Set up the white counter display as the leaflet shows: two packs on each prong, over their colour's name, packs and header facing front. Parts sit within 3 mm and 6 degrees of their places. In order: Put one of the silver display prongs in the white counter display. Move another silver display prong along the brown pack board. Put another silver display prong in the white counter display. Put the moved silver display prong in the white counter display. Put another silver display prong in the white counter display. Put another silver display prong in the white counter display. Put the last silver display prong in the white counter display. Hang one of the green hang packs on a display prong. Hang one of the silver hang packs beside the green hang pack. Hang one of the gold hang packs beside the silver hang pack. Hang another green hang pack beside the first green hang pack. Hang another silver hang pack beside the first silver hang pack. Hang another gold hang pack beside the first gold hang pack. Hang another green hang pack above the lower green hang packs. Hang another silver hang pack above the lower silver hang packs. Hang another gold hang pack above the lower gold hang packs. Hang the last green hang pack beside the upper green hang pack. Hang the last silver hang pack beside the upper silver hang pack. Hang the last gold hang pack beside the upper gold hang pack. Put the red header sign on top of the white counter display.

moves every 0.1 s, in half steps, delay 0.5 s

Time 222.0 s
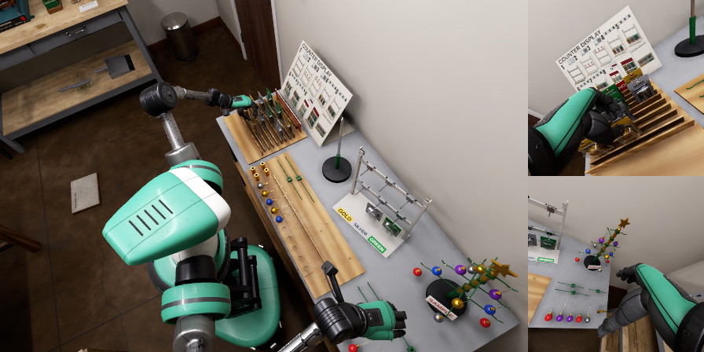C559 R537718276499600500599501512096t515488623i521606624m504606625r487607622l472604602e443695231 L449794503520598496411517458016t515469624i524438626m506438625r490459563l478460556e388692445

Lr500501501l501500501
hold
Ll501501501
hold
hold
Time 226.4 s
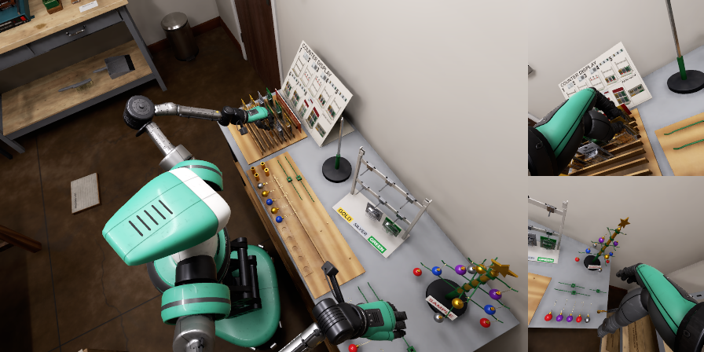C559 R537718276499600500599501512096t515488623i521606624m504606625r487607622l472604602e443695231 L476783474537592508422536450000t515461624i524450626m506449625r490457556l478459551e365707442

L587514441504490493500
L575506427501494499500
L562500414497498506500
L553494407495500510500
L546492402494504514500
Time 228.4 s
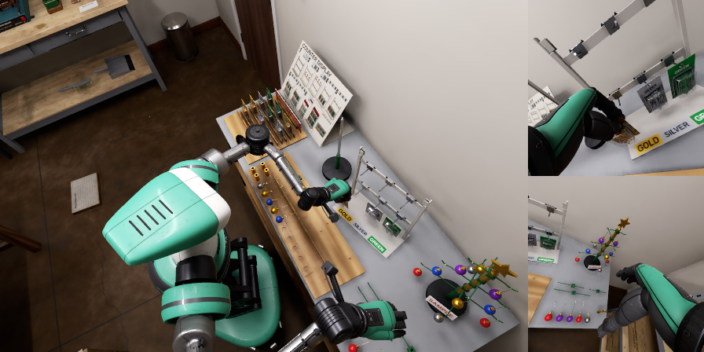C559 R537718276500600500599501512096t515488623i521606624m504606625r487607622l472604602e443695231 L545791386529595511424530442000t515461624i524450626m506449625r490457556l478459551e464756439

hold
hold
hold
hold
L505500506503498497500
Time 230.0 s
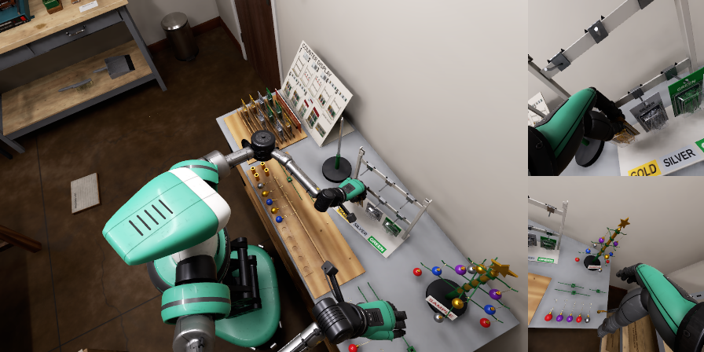C559 R537718276499600500599501512096t515488623i521606624m504606625r487607622l472604602e443695231 L557792390532594513427533440000t515461624i524450626m506449625r490457556l478459551e467756435

hold
hold
L499498501500498500500
hold
L500500500
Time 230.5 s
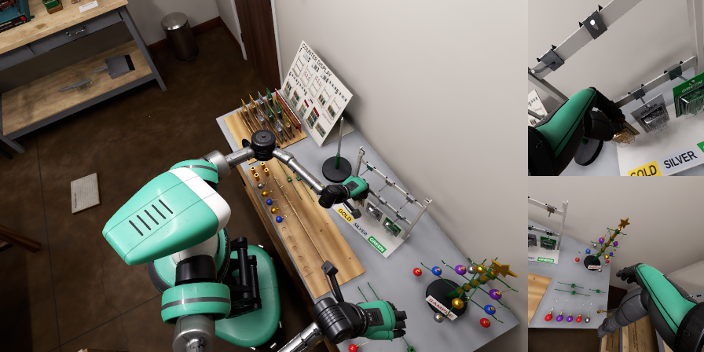C559 R537718276500600500599501512096t515488623i521606624m504606625r487607622l472604602e443695231 L559793392526596509428526436000t515461624i524450626m506449625r490457556l478459551e468756433

Lt500504500i500501500m500501500l501500500
Lt501503499i500501500m500501500
Li499500500
Lt502503499i499500500m500500499
Lt501505499
Lt501508500i501499500
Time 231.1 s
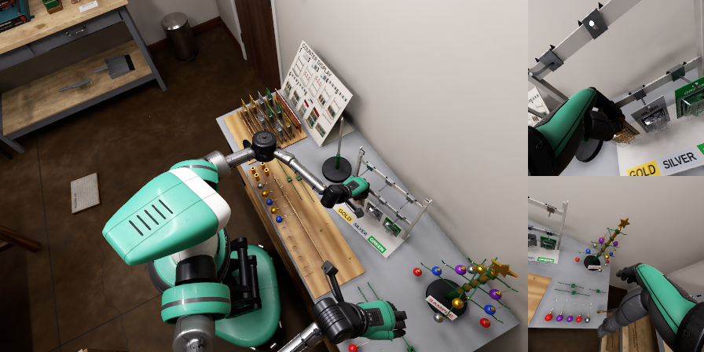C559 R537718276500600500599501512096t515488623i521606624m504606625r487607622l472604602e443695231 L559793392525596509428525435000t515461624i524450626m506449625r490457556l478459551e468756433

Lt498505501m500500501
Lt498500501
hold
Lt499499501
hold
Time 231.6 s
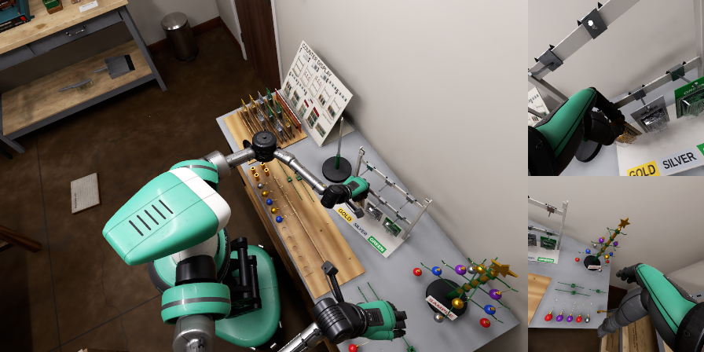C559 R537718276499600500599501512096t515488623i521606624m504606625r487607622l472604602e443695231 L559793392525596509428525435003t516468623i523450626m506450625r490457556l479458551e468756433

hold
hold
hold
hold
hold
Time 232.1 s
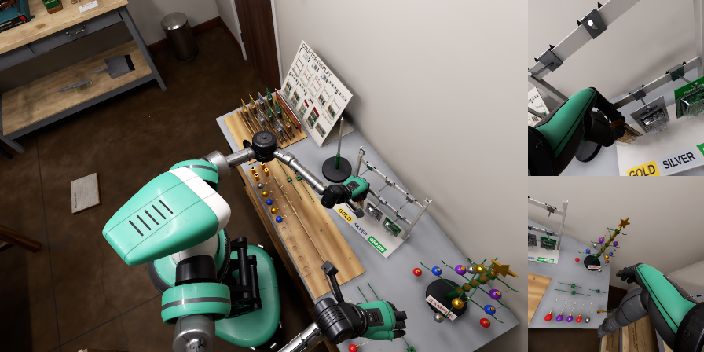C559 R537718276499600500599501512096t515488623i521606624m504606625r487607622l472604602e443695231 L559793392525596509428525435003t514470624i523454624m506450626r490457556l479458551e468756433

hold
hold
hold
hold
L500494500
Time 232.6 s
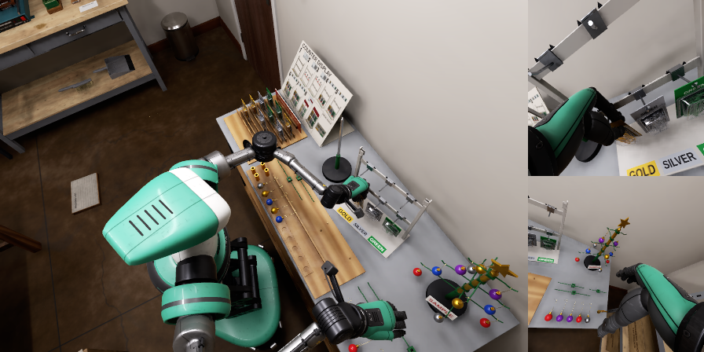C559 R537718276499600500599501512096t515488623i521606624m504606625r487607622l472604602e443695231 L559793392525596509428525435004t514471624i523454624m506450626r490457556l479458551e468756433

L500484500
L500468500
L494458500
L479462498500502500500
L459472500
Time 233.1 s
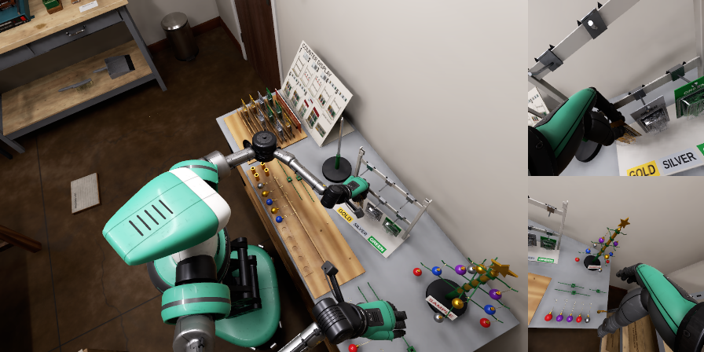C559 R537718276499600500599501512096t515488623i521606624m504606625r487607622l472604602e443695231 L559793392525596509428525435004t514471624i523454624m506450626r490457556l479458551e468756433

L441490519500502500500
L429506542499504501500e448498562
L424516560499504501500e431498573
L423520572499504501500e416498574
L424518580500506503500e406492572
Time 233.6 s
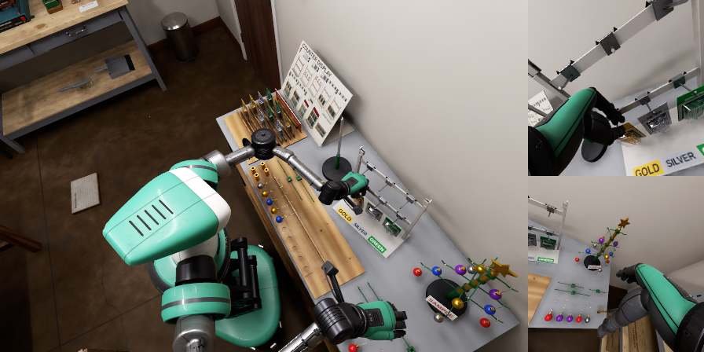C559 R537718276499600500599501512096t515488623i521606624m504606625r487607622l472604602e443695231 L553783392526596509428525436004t514471624i523454624m506450626r490457556l479458551e467753436

L428514584500506503500
L431510587497506503500
L434504587497506503500
L435502588499506501500
L436502590500506503500
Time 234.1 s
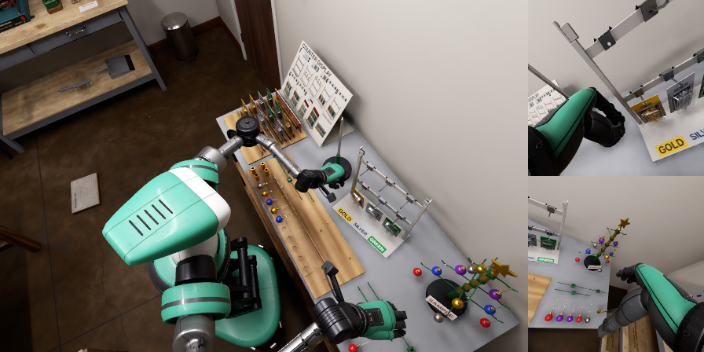C559 R537718276499600500599501512096t515488623i521606624m504606625r487607622l472604602e443694231 L533787410526596507425525439004t514471624i523454624m506450626r490457556l479458551e447752454

L438498591500506503500
L440496591499506501500
L440498591499506501500
L440498591499506501500
L440496591497506503500e405466474
